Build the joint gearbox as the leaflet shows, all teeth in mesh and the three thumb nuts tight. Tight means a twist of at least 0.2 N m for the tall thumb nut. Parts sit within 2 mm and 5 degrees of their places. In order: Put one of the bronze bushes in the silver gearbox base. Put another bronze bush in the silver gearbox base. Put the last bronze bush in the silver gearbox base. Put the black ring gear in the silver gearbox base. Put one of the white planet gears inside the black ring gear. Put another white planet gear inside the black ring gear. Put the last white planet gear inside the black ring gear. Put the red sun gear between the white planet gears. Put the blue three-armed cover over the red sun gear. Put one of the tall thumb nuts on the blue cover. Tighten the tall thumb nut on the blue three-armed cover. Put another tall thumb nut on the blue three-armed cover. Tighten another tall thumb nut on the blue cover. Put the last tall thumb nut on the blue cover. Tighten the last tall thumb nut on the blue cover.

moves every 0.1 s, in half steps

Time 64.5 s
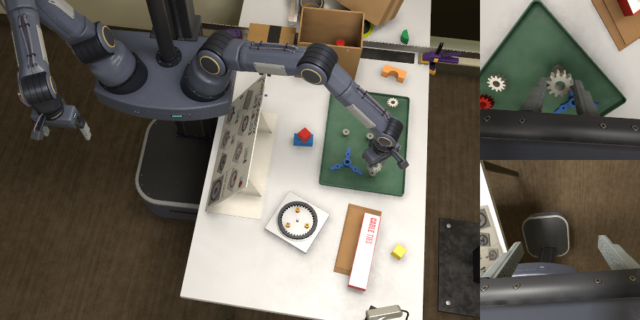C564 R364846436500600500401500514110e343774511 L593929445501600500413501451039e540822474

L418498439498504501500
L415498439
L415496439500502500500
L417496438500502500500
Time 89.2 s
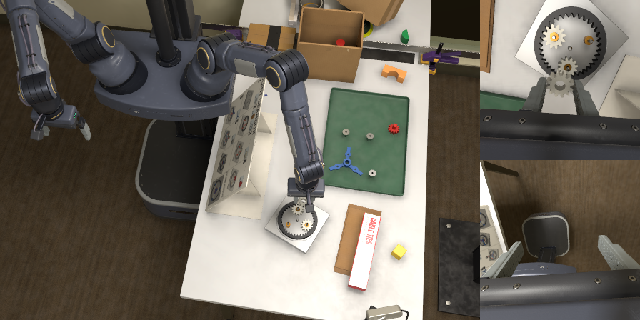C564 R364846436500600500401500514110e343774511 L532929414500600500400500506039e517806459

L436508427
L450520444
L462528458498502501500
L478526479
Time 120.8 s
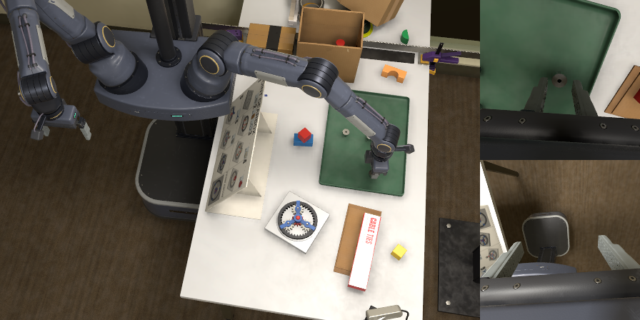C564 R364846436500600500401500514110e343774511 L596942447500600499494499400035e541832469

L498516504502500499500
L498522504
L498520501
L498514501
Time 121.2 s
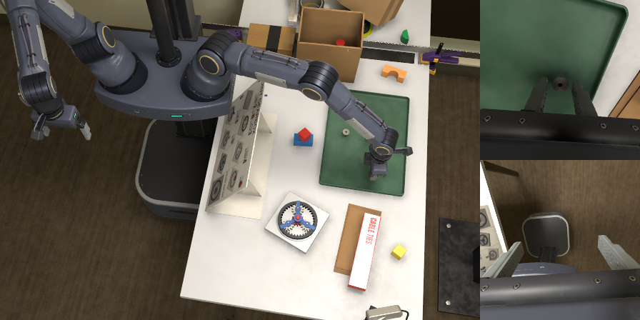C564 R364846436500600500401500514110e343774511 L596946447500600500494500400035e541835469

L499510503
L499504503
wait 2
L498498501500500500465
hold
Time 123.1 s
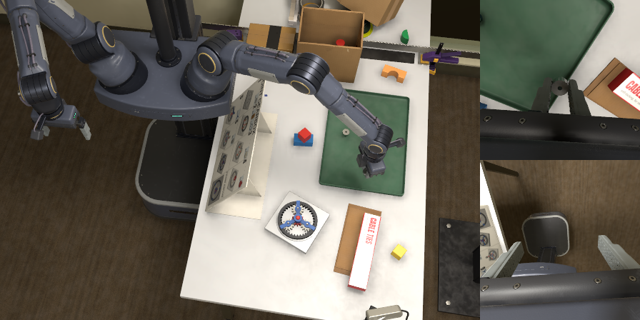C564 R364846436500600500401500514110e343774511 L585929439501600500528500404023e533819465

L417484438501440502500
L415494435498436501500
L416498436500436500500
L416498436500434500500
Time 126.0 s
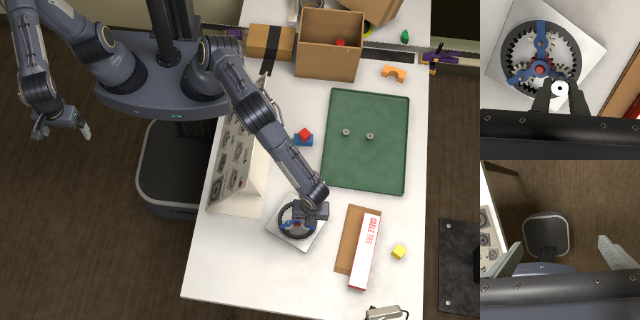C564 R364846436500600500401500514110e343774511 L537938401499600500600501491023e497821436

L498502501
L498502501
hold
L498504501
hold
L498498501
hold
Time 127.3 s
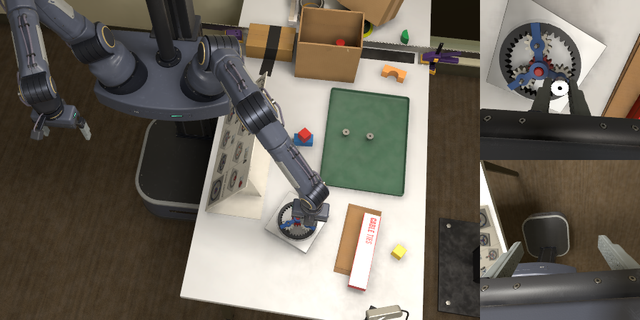C564 R364846436500600500401500514110e343774511 L537938401499600501597501475023e497822437

L498498501498590501500
L498498501498604501500
L498498501498612501500
L498498501498612501500
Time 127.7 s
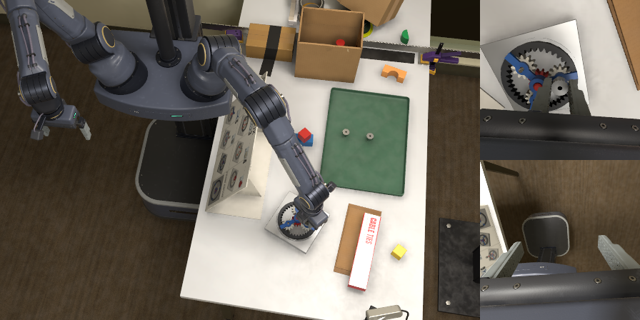C564 R364846436500600500401500514110e343774511 L537938401500600501553501415023e503820440

L498498501498612501500
L498498501498612501500
L498498501498612501500
L497498502498612501500
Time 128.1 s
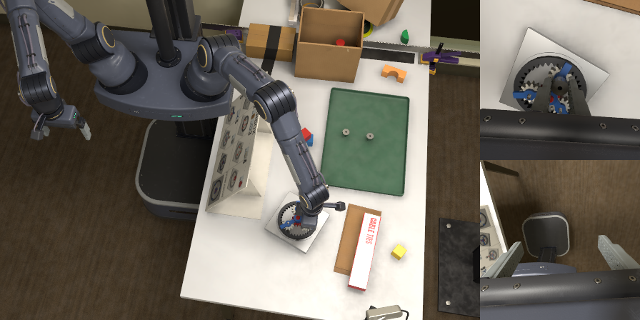C564 R364846436500600500401500514110e343774511 L537938401500600500472500404023e509819443

L497498502498614501500
L497498502498612501500
L498498504500612500500
L498498504500610500500
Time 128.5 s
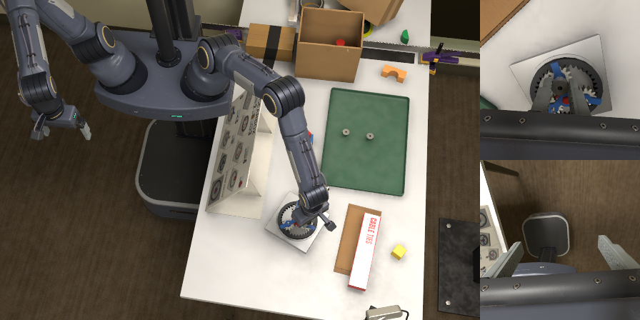C564 R364846436500600500401500514110e343774511 L537938401500600500410500456023e515820447

L498498504498612501500
L498498504498612501500
L499498503500610500500
L499498503500610500500
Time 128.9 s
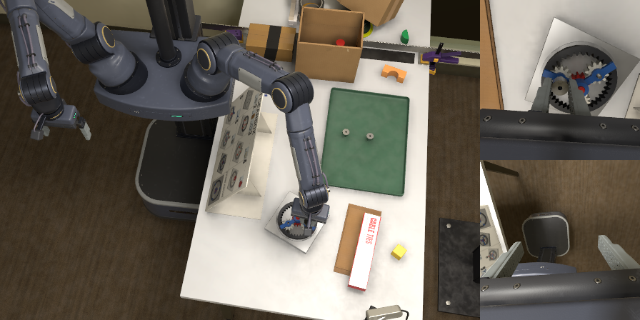C564 R364846436500600500401500514110e343774511 L537938401500600500407500537023e521821451

L499498503500610500500
L499498503500610500500
L499498503500610500500
L499498503500612500500
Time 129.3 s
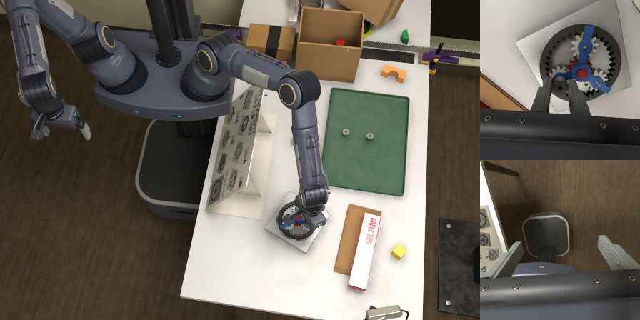C564 R364846436500600500401500514110e343774511 L537938401500600500464500593023e526823455

L499498503498612501500
L499498503498610501500
L499498503500612500500
L499498503500610500510e522518519
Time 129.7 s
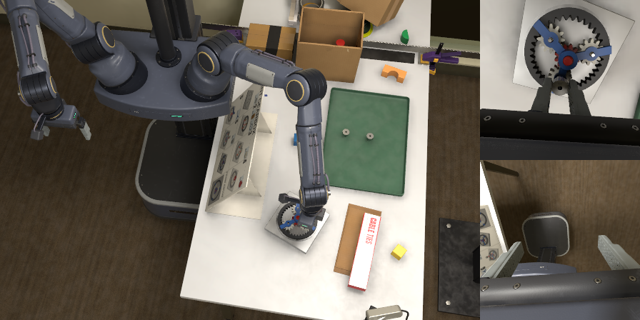C564 R364846436500600500401500514110e343774511 L537938401500600501545500589023e531826458

L501498502498598501507
L501498502498584501500
L500498500499548498500
L498498501500518500500
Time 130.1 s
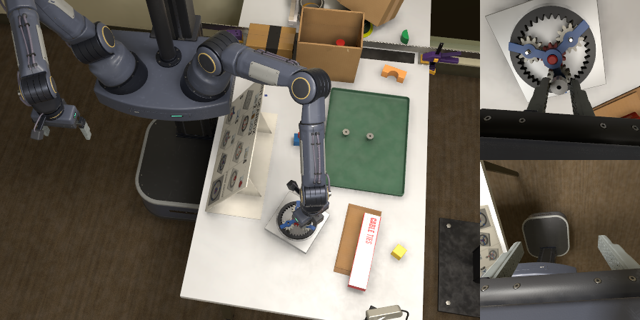C564 R364846436500600500401500514110e343774511 L537938401500600500582500557030e534829461

hold
hold
hold
hold
L498498501499468498500
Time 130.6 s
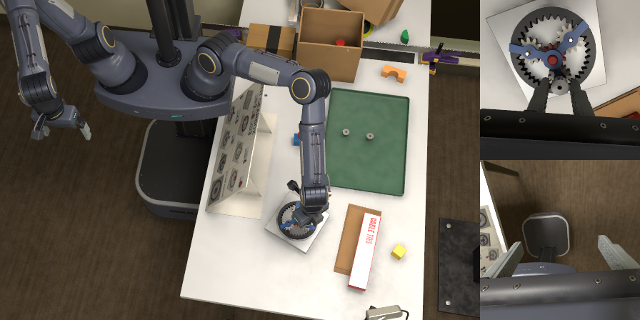C564 R364846436500600500401500514110e343774511 L537938401499600501580500559030e534829461

L498498501499434498500
L498498501500410500500
L498498501500398500500
L499498503500394500500
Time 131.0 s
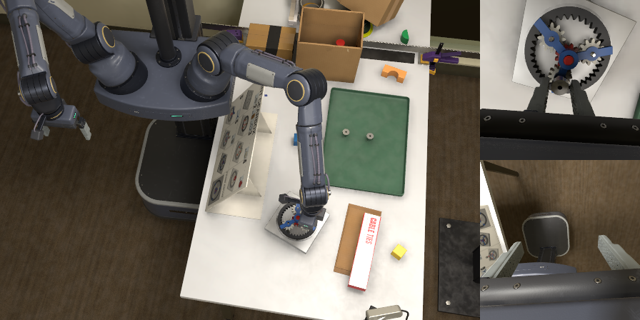C564 R364846436500600500401500514110e343774511 L537938401500600500524500597030e531826458

L497496502500392500500
L498496501502392499500
L498498501502392499500
L499498503500390500500e484492487
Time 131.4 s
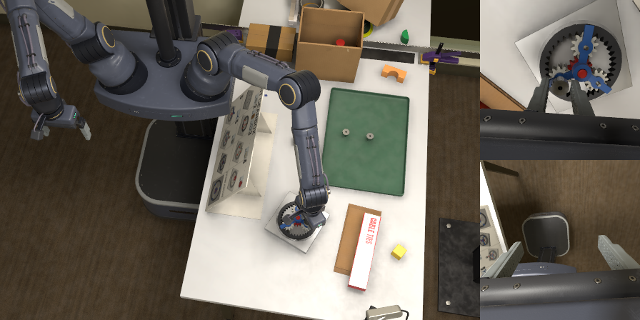C564 R364846436500600500401500514110e343774511 L537938401500600500446499584030e526823455

L499498503500392500500
L499498503500390500500
L498498501500392500500
L498498501500392500500
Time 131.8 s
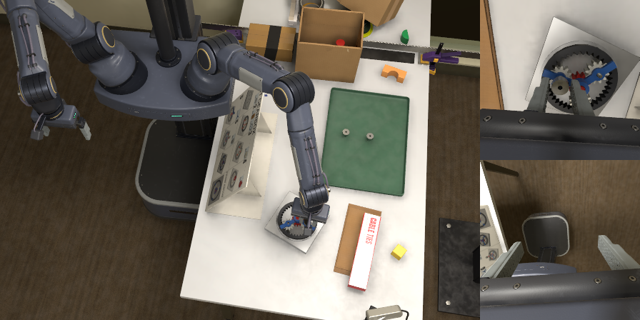C564 R364846436500600500401500514110e343774511 L537938401500600500402500519030e522821452

L498498501502392499500
L498498504503390501500
L499498503500392500500
L499498503500392500500
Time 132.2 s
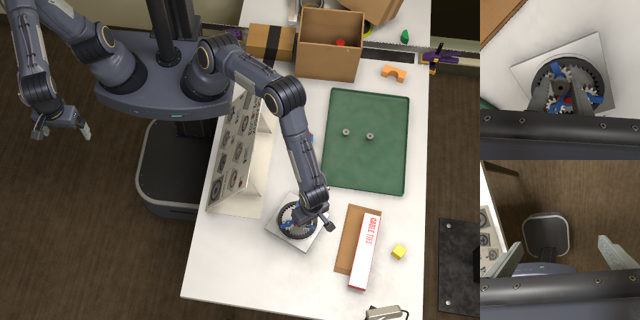C564 R364846436500600500401500514110e343774511 L537938401499600500419500441030e516820448

L498498501500390500500
L498498501500392500500
L498498501502390499500
L499498503502390499500
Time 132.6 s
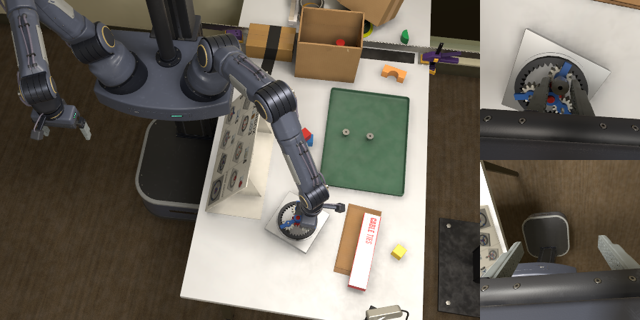C564 R364846436500600500401500514110e343774511 L537938401499600501487501401030e510819443

L498498501500392500500
L499498503500390500500
L499498503500390500500
L498498501502390499500
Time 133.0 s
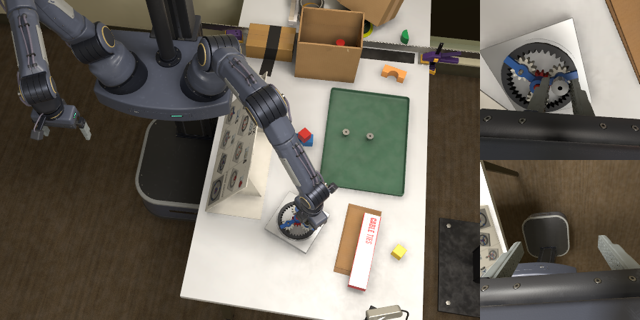C564 R364846436500600500401500514110e343774511 L537938401499600500564501423030e503820440

L498498501502394499470
L500496500499402498500
L499498503499416498500
L499498503500452500500
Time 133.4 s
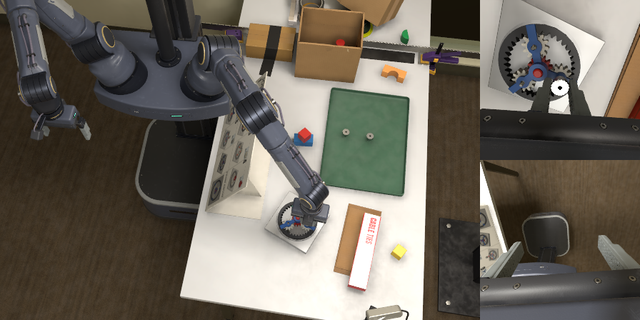C564 R364846436500600500401500514110e343774511 L537938401500600500598500479024e497822437

hold
hold
hold
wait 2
L499498503500532500500
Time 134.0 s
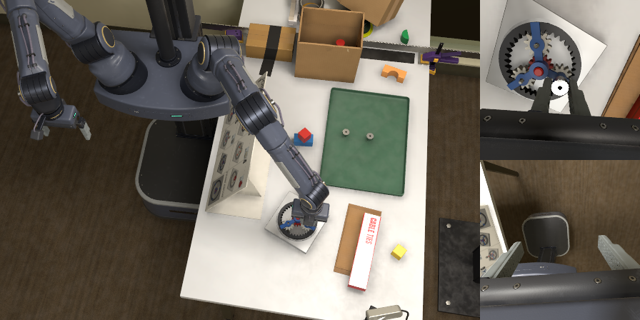C564 R364846436500600500401500514110e343774511 L537938401499600500598501481023e497822436

L499498503500566500500
L499498503500590500500
L499498503500602500500e534494518
L499498503500606500500
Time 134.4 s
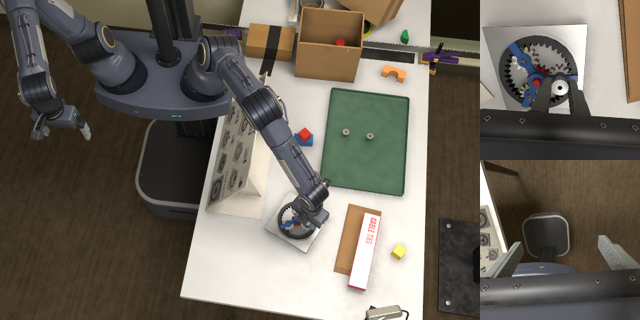C564 R364846436500600500401500514110e343774511 L537938401500600501569500428023e502820439

L499498503498608501500
L499498503498610501500
L499498503498610501500
L499498503500608500500
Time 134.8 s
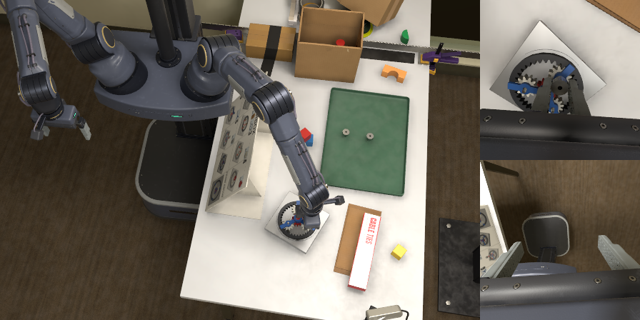C564 R364846436500600500401500514110e343774511 L537938401500600500496500400023e509819443

L498498501500610500500
L498498501500610500500
L499498503500608500500
L499498503498608501500
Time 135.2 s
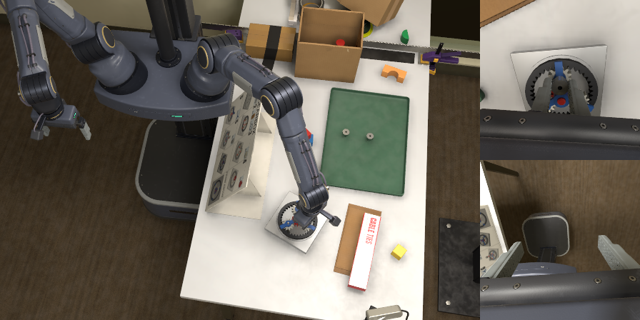C564 R364846436500600500401500514110e343774511 L537938401500600500424500434023e515820447

L499498503498610501500
L499498503500608500500
L499498503500610500500
L499498503500608500500
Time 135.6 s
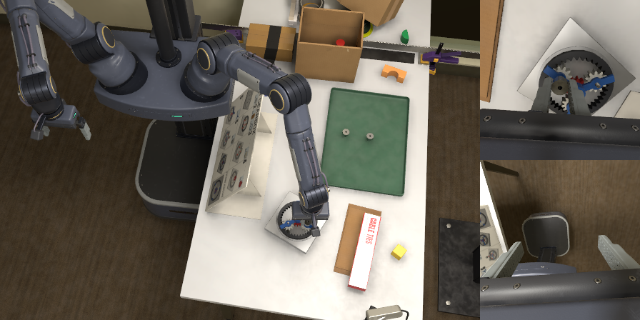C564 R364846436500600500401500514110e343774511 L537938401500600500401500511023e520821451

L499498503500608500500
L499498503498610501500
L499498503498608501500
L499498503500608500500
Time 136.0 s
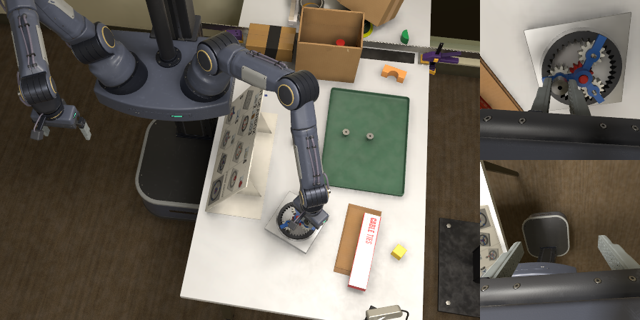C564 R364846436500600500401500514110e343774511 L537938401499600500440499580023e526823455

L498498501500608500500
L498498501500610500500
L498498501498608501500
L498498501498612501500
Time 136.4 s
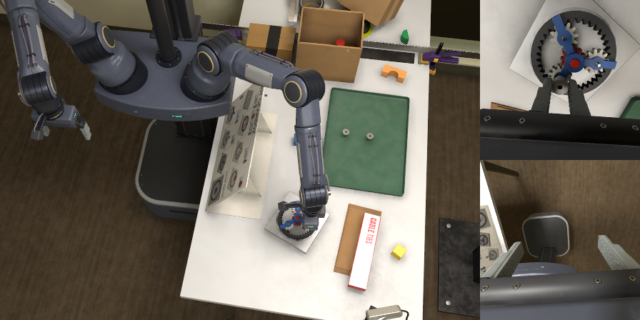C564 R364846436500600500401500514110e343774511 L537938401500600501516499599023e530826458

L497498502498610501510
L497498502498596501508
L498498504500582500500e518518512
L499498503500550500500
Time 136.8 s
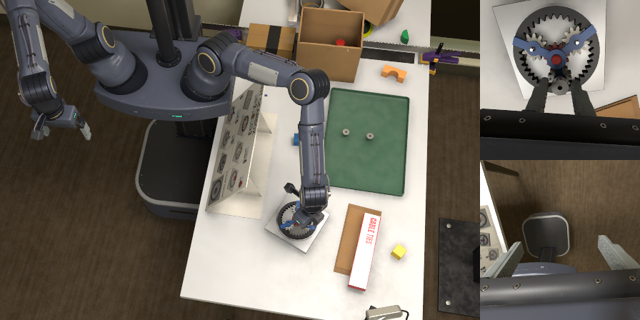C564 R364846436500600500401500514110e343774511 L537938401500600501578500563033e534829461

hold
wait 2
L498498501
hold
hold
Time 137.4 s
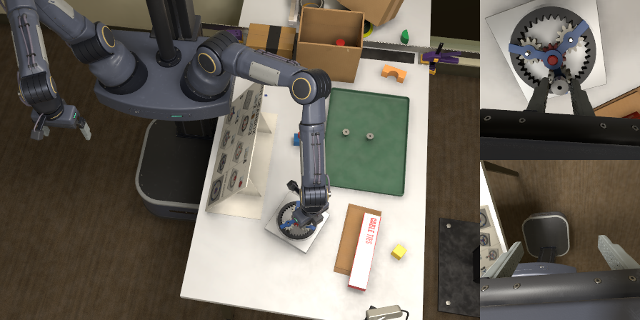C564 R364846436500600500401500514110e343774511 L537938401500600501582500557031e535830461

L498498501500468500500
L498498501500434500500
L498498501499410498500
L499496503499398498500
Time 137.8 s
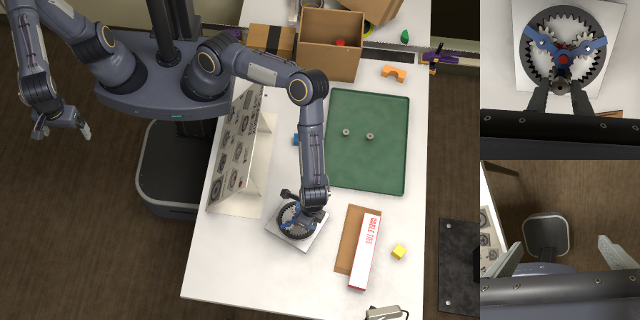C564 R364846436500600500401500514110e343774511 L537939401500600500544500590031e533828460

L499496503500392500500
L498498501500390500500
L498498501500390500500
L498498501500390500500
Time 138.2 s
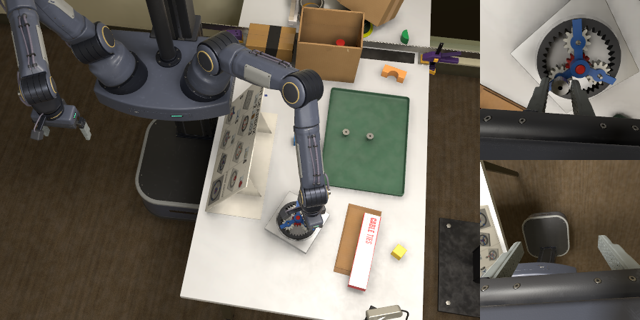C564 R364846436500600500401500514110e343774511 L537938401499600500465500594031e528824456

L499498503502390499500
L499496503502392499500
L498496501500390500500
L497498502500392500500
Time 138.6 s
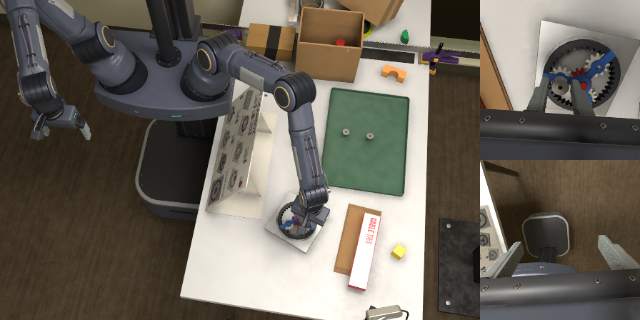C564 R364846436500600500401500514110e343774511 L537938401500600500408500538031e523822452

L497498502500392500500
L499498503500392500500
L499498503500390500500
L499498503501390502500
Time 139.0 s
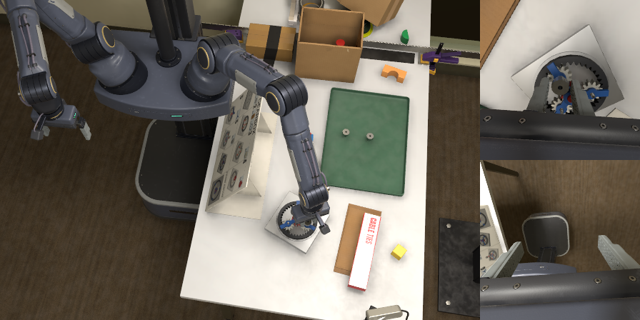C564 R364846436500600500401500514110e343774511 L537938401500600500409500459031e517820448

L498498501501392502500e480500485
L498498501502392499500
L498498501502392499500
L499498503500392500500
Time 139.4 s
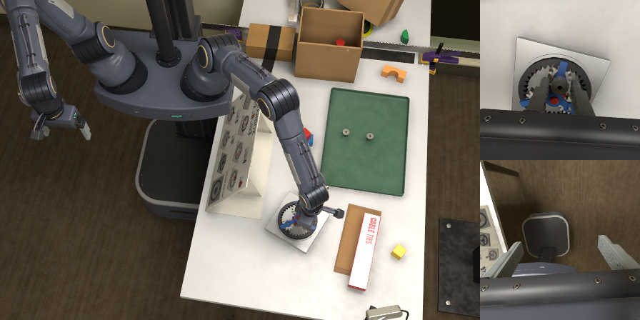C564 R364846436500600500401500514110e343774511 L537938401499600501467500406031e512820445

L499498503500392500500
L499498503502390499500
L498498501502392499500
L498498501500390500500
